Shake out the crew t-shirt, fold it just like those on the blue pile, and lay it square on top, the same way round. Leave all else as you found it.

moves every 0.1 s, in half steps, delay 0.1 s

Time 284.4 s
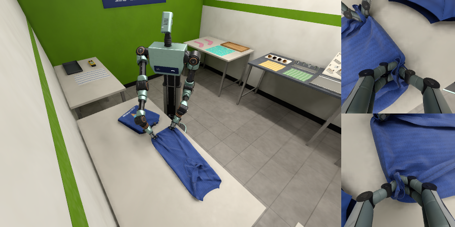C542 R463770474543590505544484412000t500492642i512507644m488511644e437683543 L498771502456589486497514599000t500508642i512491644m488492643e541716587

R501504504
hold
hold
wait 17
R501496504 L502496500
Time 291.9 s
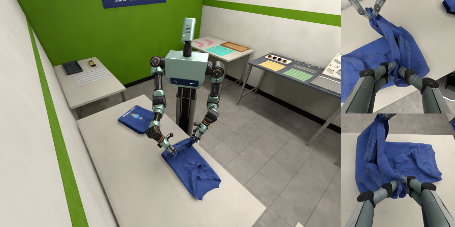C542 R507735406553585501543473414000t500493642i512507644m488512645e483688483 L546736435448583479485516598001t500509643i512491645m488490645e597717516

B543547500
B539543500
B534537501
B530532500
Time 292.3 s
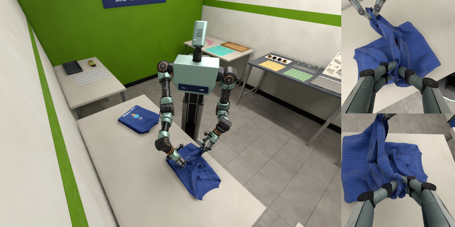C542 R522735385553585501544473414000t500493642i512507644m488512645e497688463 L561735414448583478485516598001t500509643i512491645m488490645e611717497

B524526500
B517519500
B511512500
R497496507498502500500
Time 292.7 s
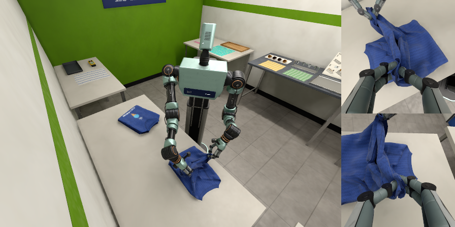C542 R529735375553585501544473414000t500493642i512507644m488512645e502688455 L568736403448583478485516598001t500509643i512491645m488490645e616717488

R497496505
hold
hold
hold
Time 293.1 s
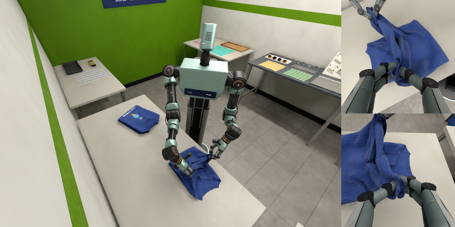C542 R529735374553585499543473414000t500493642i512507644m488512645e503688454 L568735403449583478485517598001t500509643i512491645m488490645e617717487

hold
hold
hold
hold
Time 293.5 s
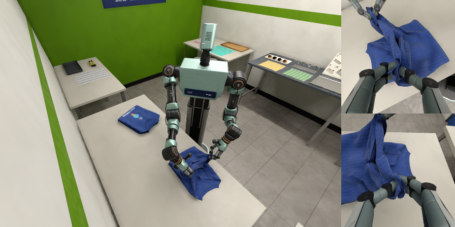C542 R530735374553585500543473414000t500493642i512507644m488512645e503688454 L568735402448583478485516598001t500509643i512491645m488490645e617717487

R499498504
L500500502
R500510502e498508498 L500510502e500512498
R500526502e498526498 L500526502e500528498
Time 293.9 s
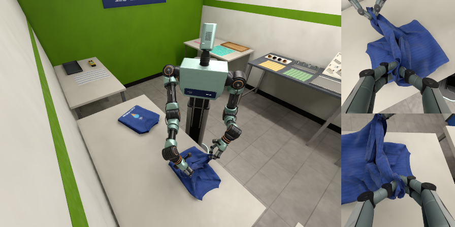C542 R529735374553585500543473414000t500493642i512507644m488512645e503689454 L568736402449583478485517598001t500509643i512491645m488490645e617717487

R498542502e498540498 L498542502e498542498
R498550502e498542498 L498550502e498546500
R498550502e498542498 L498550502e498544500
R501548504e498542498 L500548502e500544500
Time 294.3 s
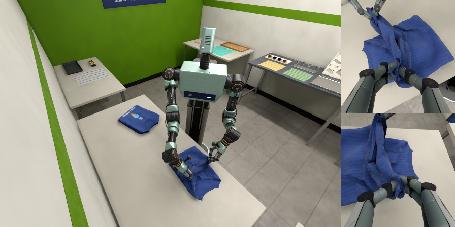C542 R529745374553585500543473414000t500493642i512507644m488512645e503698454 L568745403449583478485516598001t500509643i512491645m488490645e617726487

R500540502e500540498 L500540502e500542498
R500530502e500540498 L500530502e499542494
Re499526496 Le498530492
hold
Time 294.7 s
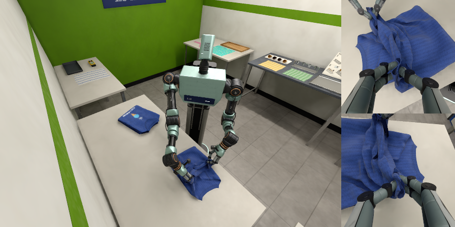C542 R529752374553585500543473414000t500493642i512507644m488512645e503704454 L568753403449583478485516598001t500509643i512491645m488490645e617733487

hold
hold
hold
hold
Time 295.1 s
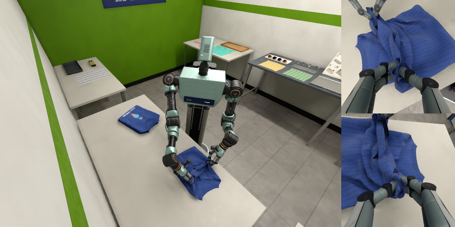C542 R529752374553585499543473414000t500493642i512507644m488512645e503706454 L568753403449583478485517598001t500509643i512491645m488490645e617734487

B501501500
B506506500
B514515500
R502500500 B520522500
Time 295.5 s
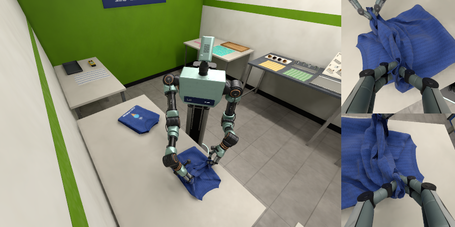C542 R530752372553585499543472414000t500493642i512507644m488512645e505706451 L569752401449583478485517597001t500509643i512491645m488490645e619734484

B519520500
B510510501
hold
hold
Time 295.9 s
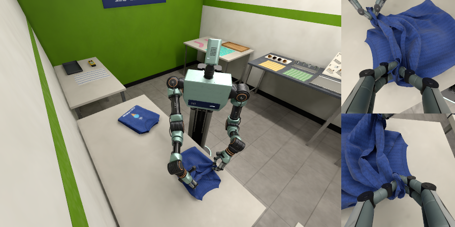C542 R537753363553585500543474414000t500493642i512507644m488512645e510706445 L575753392448583479485516598001t500509643i512491645m488490645e623734478

hold
hold
hold
hold
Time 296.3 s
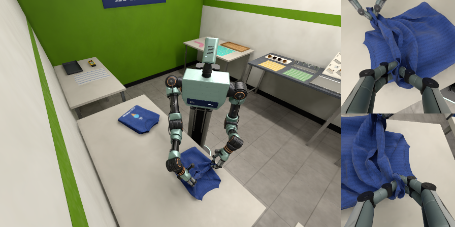C542 R535753365553585500543473414000t500493642i512507644m488512645e509706445 L574753394449583478485516598001t500509643i512491645m488490645e623734478

hold
L497496507
hold
hold
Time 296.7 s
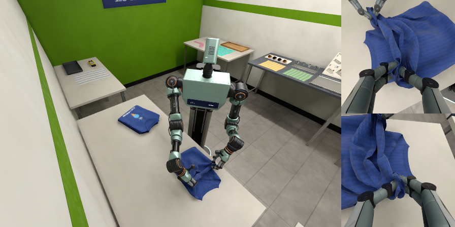C542 R535752365553585500543473414000t500493642i512507644m488512645e509706445 L574753394449583478485517598001t500509643i512491645m488490645e623734478

hold
hold
hold
hold
